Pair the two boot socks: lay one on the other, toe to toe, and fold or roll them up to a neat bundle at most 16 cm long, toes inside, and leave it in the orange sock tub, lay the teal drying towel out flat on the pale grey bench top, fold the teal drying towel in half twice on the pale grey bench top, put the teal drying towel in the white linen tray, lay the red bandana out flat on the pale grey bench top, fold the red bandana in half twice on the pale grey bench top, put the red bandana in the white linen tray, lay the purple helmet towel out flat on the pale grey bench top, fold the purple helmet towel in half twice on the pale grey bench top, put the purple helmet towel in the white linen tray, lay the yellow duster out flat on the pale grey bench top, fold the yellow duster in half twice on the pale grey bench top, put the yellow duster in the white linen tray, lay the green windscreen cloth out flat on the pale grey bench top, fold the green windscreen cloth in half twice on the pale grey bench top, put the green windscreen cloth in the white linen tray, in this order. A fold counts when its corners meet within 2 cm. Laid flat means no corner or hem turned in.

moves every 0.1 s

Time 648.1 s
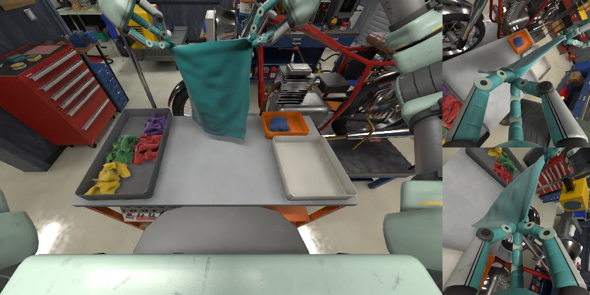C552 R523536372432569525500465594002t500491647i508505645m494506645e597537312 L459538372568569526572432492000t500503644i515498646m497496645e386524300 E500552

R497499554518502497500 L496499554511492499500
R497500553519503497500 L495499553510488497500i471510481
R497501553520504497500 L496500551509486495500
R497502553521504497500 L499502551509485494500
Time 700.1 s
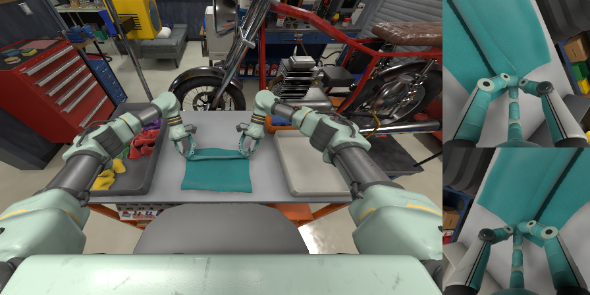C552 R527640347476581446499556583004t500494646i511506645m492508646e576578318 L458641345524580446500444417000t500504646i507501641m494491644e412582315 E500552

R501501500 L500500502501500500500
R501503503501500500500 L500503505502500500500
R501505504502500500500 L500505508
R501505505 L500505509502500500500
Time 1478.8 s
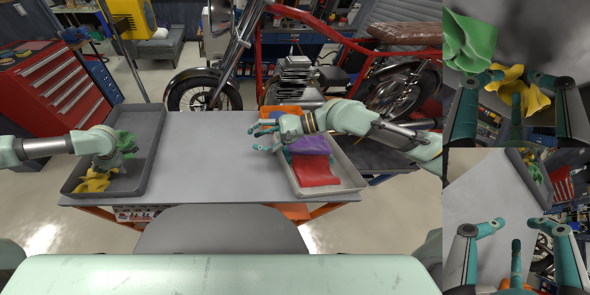C552 R528598335421558520493459591044t500469646i526515646m474515646e629567280 L382640330459591512579542455046t500531647i527484647m473485647e362555278 E500552

L499500502487516508500
L499501501487516508500
L499501501487516508500
L498501501487515508500
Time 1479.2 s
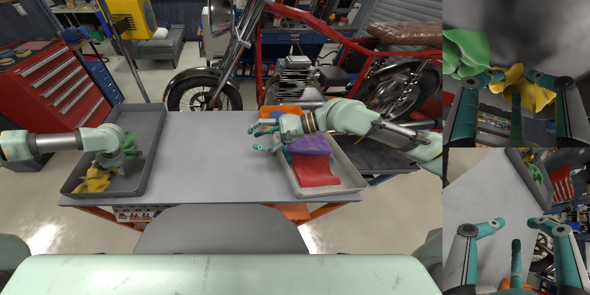C552 R528597335421558520493459591044t500469646i526515646m474515646e629567280 L381640331453588507565540436046t500531647i527484647m473485647e365555283 E500552

L498502501487516508500
L498503501486516508500
L497503501487516507500
L496504500488514506500
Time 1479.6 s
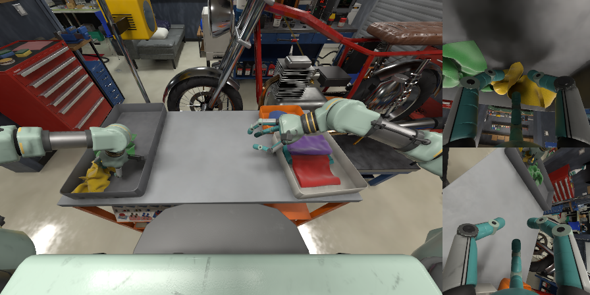C552 R528598335421558520493459591044t500469646i526515646m474515646e629567280 L380641332446584503549534420046t500531647i527484647m473485647e369555288 E500552

L495505499491511505500
L493508498494507504500
L492510498
L491509498
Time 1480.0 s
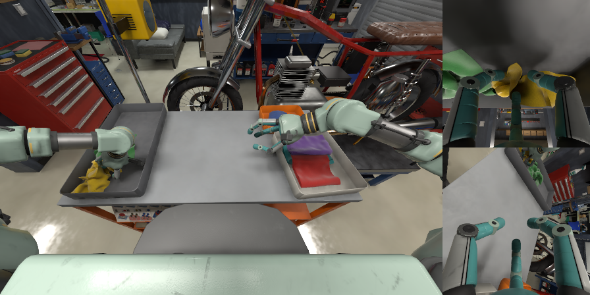C552 R528597335421558520493459591044t500469646i526515646m474515646e629567280 L378644332442582501539529412046t500531647i527484647m473485647e370557290 E500552

L493507499
L495503498
hold
hold
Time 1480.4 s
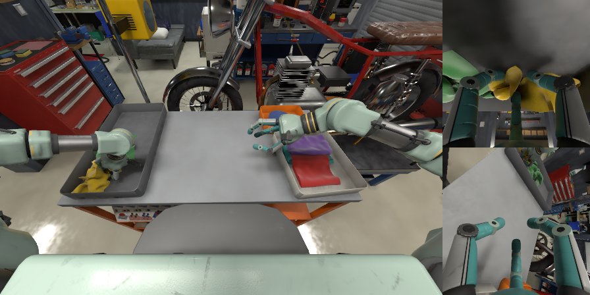C552 R528597335421558520493459591044t500469646i526515646m474515646e629567280 L376645332442582501539529412045t500530646i527484647m473485647e369558289 E500552

hold
L500500499500500499500t500497500i497502500m504502500
L501500500500500498500t500496500i496503500m505503500
L502501500500500496500t500496500
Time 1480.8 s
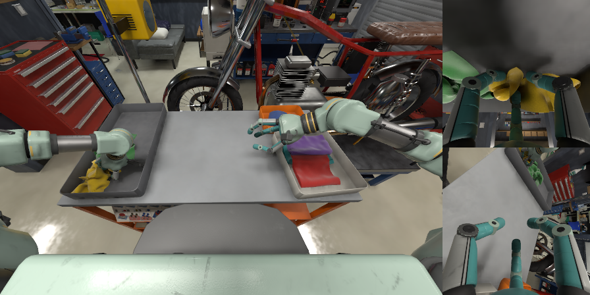C552 R528598335421558520493459591044t500469646i526515646m474515646e629567280 L376646332443582501539528412039t500527646i524486646m477486647e369558289 E500552

L502501500501500495500t500496500i496502500m505503500
L502501499501500495500t500496500i496502500m505503500
L503502499500500496500t500496501i496502500
L503502499t500497501i496503500m505503500
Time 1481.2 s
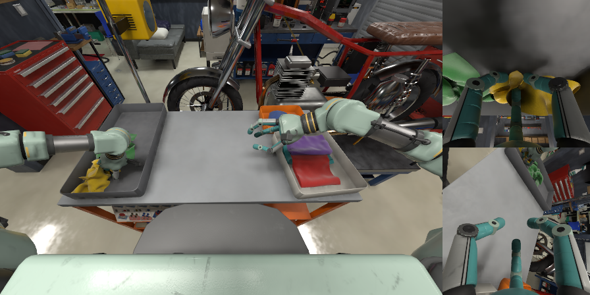C552 R528597335421558520493459591044t500469646i526515646m474515646e629567280 L377646332447585501540526412027t500521646i520488646m482489647e368558288 E500552

L504502499t500497501i496503500m505503500
L503502500t500496501m505503500
L503502500t500496501i497503501m505503500
Lt500496501i497503501m505503500
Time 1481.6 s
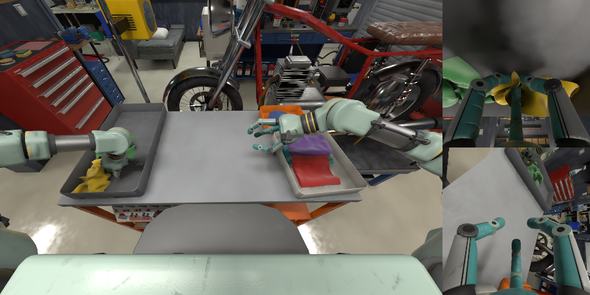C552 R528598335421558520493459591044t500469646i526515646m474515646e629567280 L378647332448585501540526412015t500514646i515490647m487493647e369558288 E500552

L501501499t500496500i497503500m505503499
Lt500496500i496504500m505503499
Lt500496500i496504500m505503500
Lt500496500
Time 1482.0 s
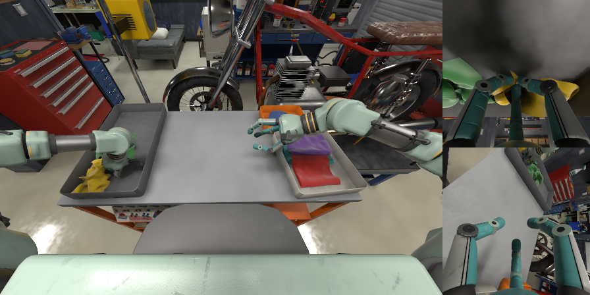C552 R528598335421558520493459591044t500469646i526515646m474515646e629567280 L378647332448585501540526412006t500510647i511493647m491495648e369558288 E500552

Lt500495500i495504499m505503499
Lt500495500m507504499
Lt500494500i495504500
Lt500494500i495504500m507504499
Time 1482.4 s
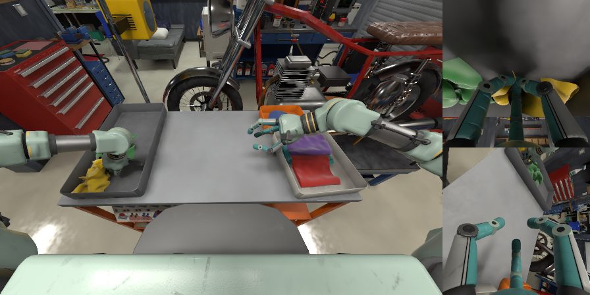C552 R528597335421558520493459591044t500469646i526515646m474515646e629567280 L378647332448585501540526412001t500507648i509494648m493496649e369558288 E500552

Lt500496498i496503498m506503497
Lt500489494i488508492m515509491
Lt500483490i480513487m523513485
Lt500480489i477514484m526514482
Lm525513482
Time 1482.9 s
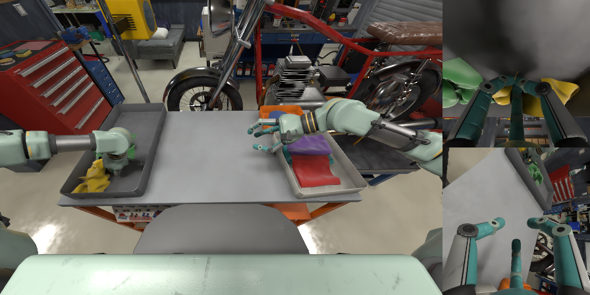C552 R528598335421558520493459591044t500469646i526515646m474515646e629567280 L378647332448585501540526412000t500505648i508494648m495499649e369558288 E500552

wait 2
Lt500500497i497504497m499498499
Li495505496m497496500
Lt500499497m497496500
Lt500496497m500498499
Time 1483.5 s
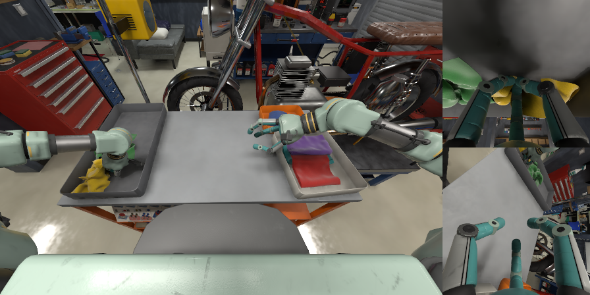C552 R528598335421558520493459591044t500469646i526515646m474515646e629567280 L378647332448585501541526412001t500506646i508494647m492497649e369558288 E500552

Lm502500498
hold
Lm503501498
Lm504501497
hold
Lm504501497
Lm505501497
hold
Lm505502497
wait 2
L500495499
L500489499i495505496
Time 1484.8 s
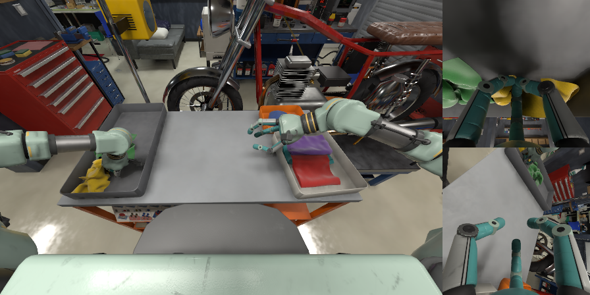C552 R528598335421558520493459591044t500469646i526515646m474515646e629567280 L378647332448585501541526412000t500506646i508494647m493498645e369558288 E500552

L500482499
L500476498
L500472498501502499500
L500470499501505499500
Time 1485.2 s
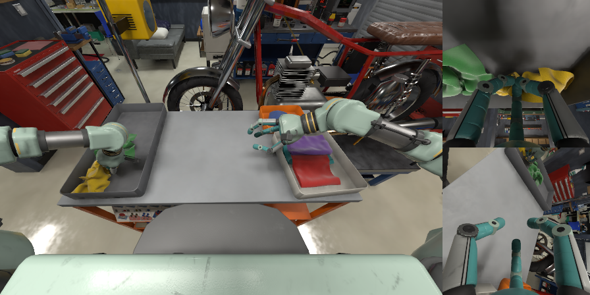C552 R528597335421558520493459591044t500469646i526515646m474515646e629567280 L378640332448586502540526412000t500506645i508494647m494498645e367555286 E500552

L499470499501508498500
L498471500501509498500
L498471500501509498500
L498471500502509498500
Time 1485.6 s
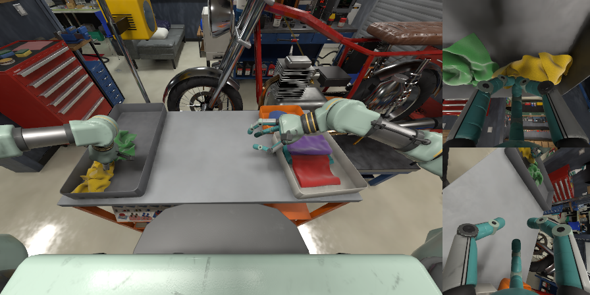C552 R528597335421558520493459591044t500469646i526515646m474515646e629567280 L378630332451587508532526409000t500506645i508494647m494498645e364551281 E500552

L498471500502510498500
L498472500501510498500
L498475501501508498500
L498479501501506498500
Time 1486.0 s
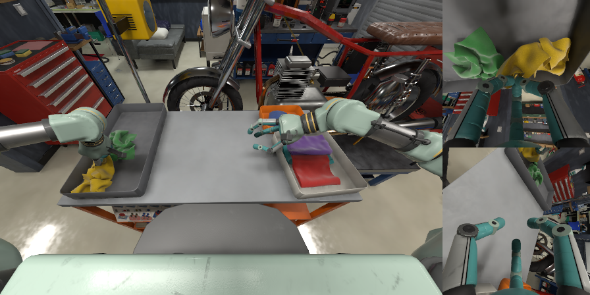C552 R528597335421558520493459591044t500469646i526515646m474515646e629567280 L377622333454588514523527406000t500506645i508494647m494498645e361549275 E500552

L499487500i495505497
hold
hold
L501498499
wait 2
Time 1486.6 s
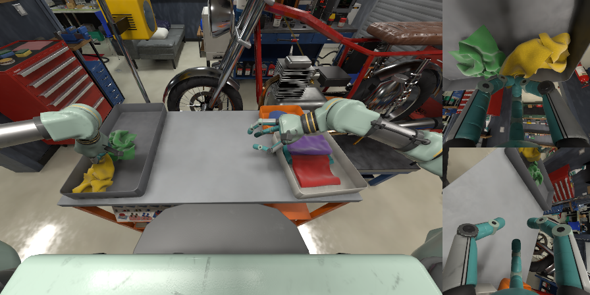C552 R528598335421558520493459591044t500469646i526515646m474515646e629567280 L377620333455588515521527406000t500506645i508494647m494498645e360548272 E500552

hold
L498489499500503500500
L496478499501507500500
L494462501502511500500
L492451501502514501500
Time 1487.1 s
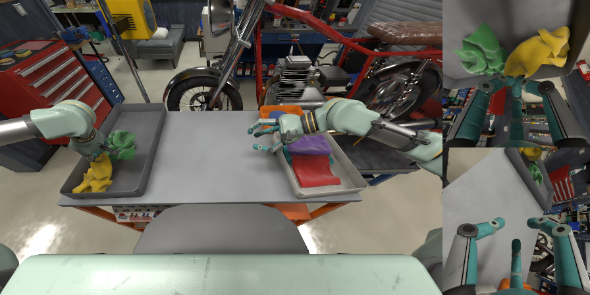C552 R528598335421558520493459591044t500469646i526515646m474515646e629567280 L376615333456588519515528405000t500506645i509494647m494498645e358547269 E500552

L493443503503516501500
L494441503502517501500
L497441504503517500500
L499441505502517501500e497487487
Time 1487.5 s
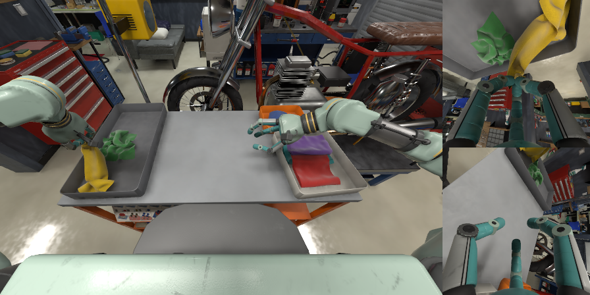C552 R528597335421558520493459591044t500469646i526515646m474515646e629567280 L374596336460587529498530405000t500506645i509494647m494498645e356545262 E500552

L501441505503518502500
L502440506503518503500
L503441506503519504500
L503441506502519504500
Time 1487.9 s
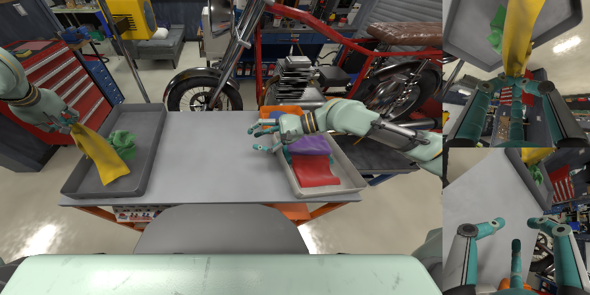C552 R528598335421558520493459591044t500469646i526515646m474515646e629567280 L375578338465585539478533408000t500506645i509494647m494498645e355541258 E500552

L505441507502519505500
L506441508503519505500
L508442509503520505500
L509442509503520505500
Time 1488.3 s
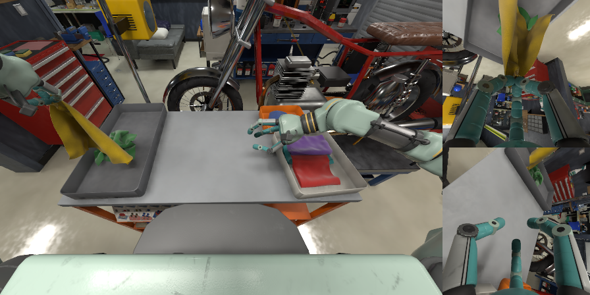C552 R528598335421558520493459591044t500469646i526515646m474515646e629567280 L376559341471582549457534417000t500506645i509494647m494498645e356537259 E500552

L511443509503520506500
L512444509504519507500
L515445509505519507500
L519447510505519507500e510477512
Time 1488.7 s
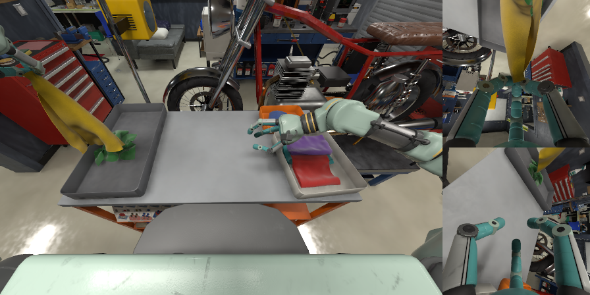C552 R528598335421558520493459591044t500469646i526515646m474515646e629567280 L380543345476579556439533428000t500506645i508494646m494497645e358531262 E500552

L524448510505519507500
L529451511505520508500
R501499499500500501500 L535459509505520508500
R501499499499501502500 L541468508505520507500
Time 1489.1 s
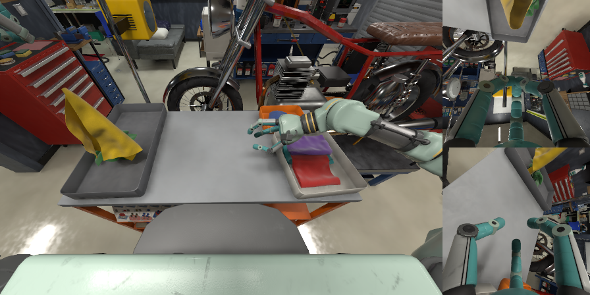C552 R528598335421558520493459591044t500469646i526515646m474515646e629567280 L389525349484574566421530447000t500505645i507496646m494497645e362523266 E500552

R501499500498501503500 L548478506504518505500
R501498500497500503500 L552484504504517504500
R502498501497500503500 L555488503503515503500
R503498501497500503500 L556491502503514503500
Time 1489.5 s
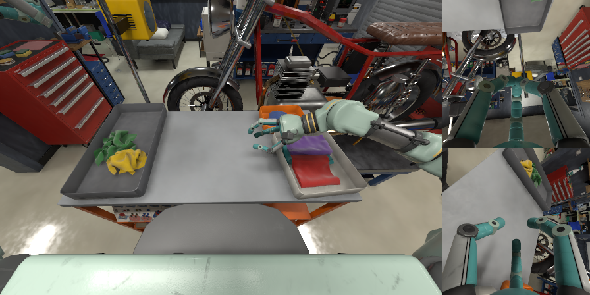C552 R528598336419556519495462592044t500469646i526515646m474515646e629568280 L405519351494570571410528465000t500505645i507496646m494497645e366519271 E500552

R503499501497500503500 L557494503502513502500
R503499501497500503500 L557496503502513502500
L558497503501513502500
R500499500497500502500 L558498502501513501500
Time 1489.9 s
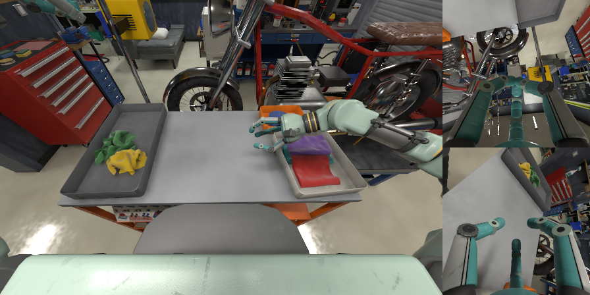C552 R529597336417554517496464593044t500469646i526515646m474515646e629569279 L424518353503568573406526479000t500505645i507496646m494497645e371514278 E500552

R499498499497500502500 L558499501500513500500
R497497499497500502500 L557501500500513499500
R496496499498500502500 L557501498500513499500
R494496499498500502500 L557502497499513499500
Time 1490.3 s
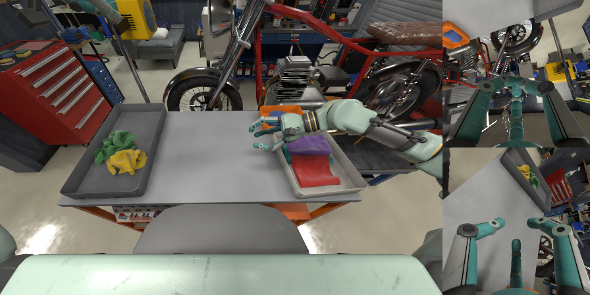C552 R528597336416552515497467594044t500469646i526515646m474515646e629569280 L443518353513569572404525493000t500505645i507496646m494497645e379510285 E500552

R493495499498501502500 L557503496499512499500
R493495499498501502500 L555504497499512499500
R494495498498500502500 L546504497500510499500
R494495498 L535503497500508499500
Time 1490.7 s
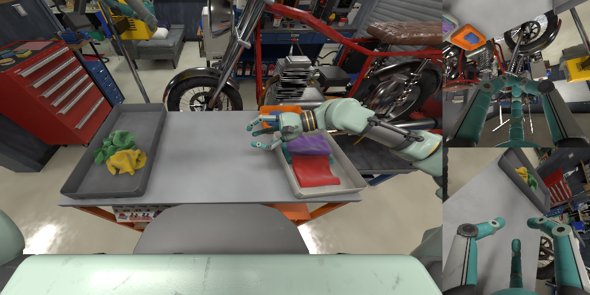C552 R526596336415551515498470595044t500469646i526515646m474515646e628569281 L461519353523569569404526505000t500505645i507496646m494497645e387508292 E500552

L521502497
hold
hold
hold
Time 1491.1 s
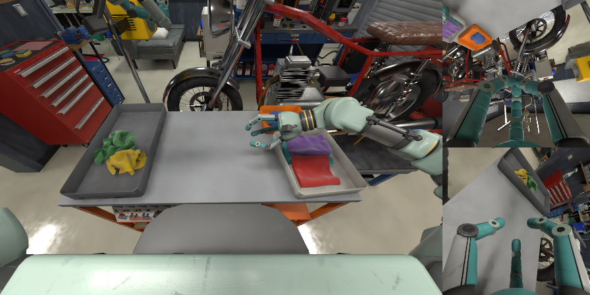C552 R525595336415550514498470595044t500469646i526515646m474515646e628569282 L467520352526569568404527509000t500505645i507496646m494497645e390507294 E500552

hold
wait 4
L498498499
hold
hold
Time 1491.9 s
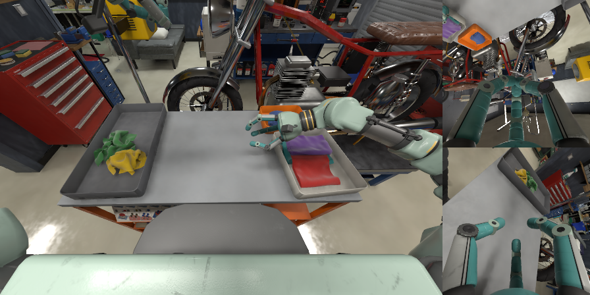C552 R525595336415550514498470595044t500469646i526515646m474515646e628569282 L467520352526569568404527509000t500505645i507496646m494497645e389507294 E500552

hold
L500499498
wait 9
L492509497498499500500t500512502i508496501m490494502
L485520495497497500500t500519502i515491501m483490502
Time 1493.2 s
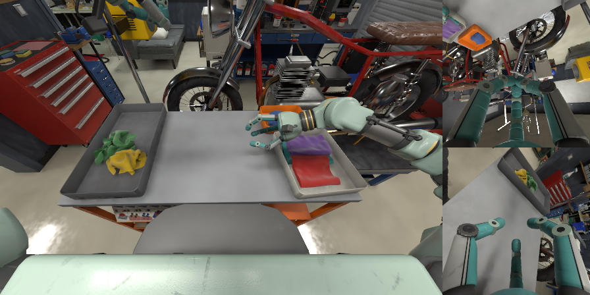C552 R525595336415550514498470595044t500469646i526515646m474515646e628569282 L466521352525570567404527509005t500510646i510495646m491495646e389507294 E500552

L475537492495494500500t500526502i521488501m477486502
L468547490493491500500t500519500
L464555488492490501500m490494500
L463557488492489501500
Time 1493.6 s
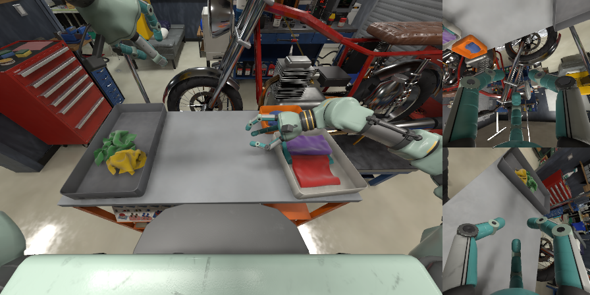C552 R525595336415550514498470595044t500469646i526515646m474515646e628569282 L456537349519574564404527498050t500533647i528484647m471484647e382513292 E500552

L464558488492489501500i502499500
L465558488491489501500
L465557487490489500500
L464556486490489500500
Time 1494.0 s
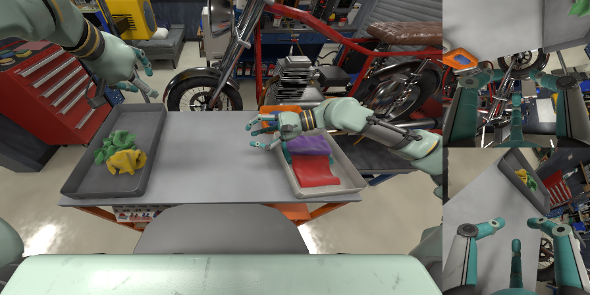C552 R525595336415550514498470595044t500469646i526515646m474515646e628569282 L444556346511581558405525483051t500533646i529483647m471483647e374522288 E500552

L463556484489489499500
L463556484488489499500
L463556484487488499500
L463556484486488499500
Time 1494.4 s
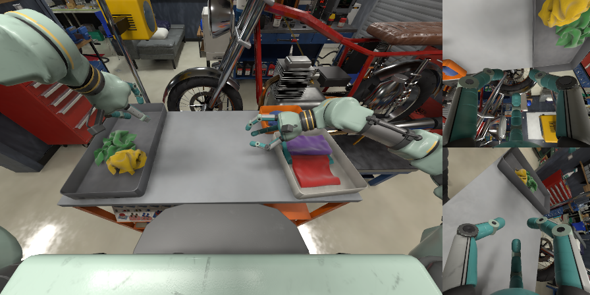C552 R525595336415550514498470595044t500469646i526515646m474515646e628569282 L434573342506587550407524470051t500533646i529483647m471483647e367532282 E500552

L463555483486487499500
L463554483486488498500
L461554483486488498500
L461552484487488498500
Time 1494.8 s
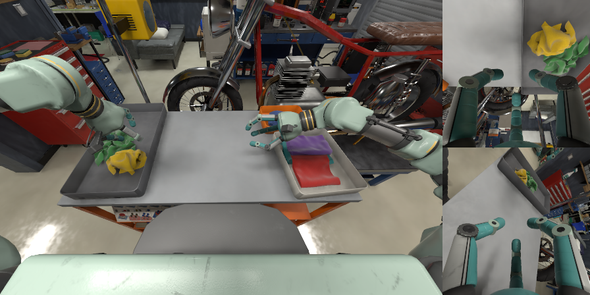C552 R525595336415550514498470595044t500469646i526515646m474515646e628569282 L420594336502594534414519452051t500533646i529483647m471483647e362541276 E500552

L468544485489490499500
L477533487492492500500
L487519491495496500500
hold
